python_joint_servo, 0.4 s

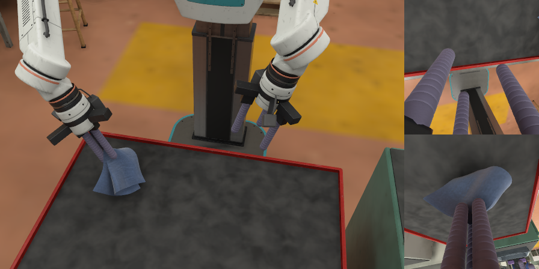R joints 113 25 49 63 -13 -74 -76, 768 -130 1058, 4 41 -91, -91 -36 -21, 10. L joints 143 1 0 84 35 -68 21, 688 189 1121, 5 -25 -97, 20 -95 25, 67. Torso joints 793. Camera 1327 205 1766, -68 -14 -72, -20 98 0
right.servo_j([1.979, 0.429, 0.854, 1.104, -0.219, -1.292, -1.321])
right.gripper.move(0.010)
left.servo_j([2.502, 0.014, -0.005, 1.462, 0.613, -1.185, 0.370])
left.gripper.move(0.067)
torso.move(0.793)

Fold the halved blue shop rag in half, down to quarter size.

right.servo_j([1.880, 0.546, 0.923, 1.083, -0.163, -1.257, -1.490])
right.gripper.move(0.005)
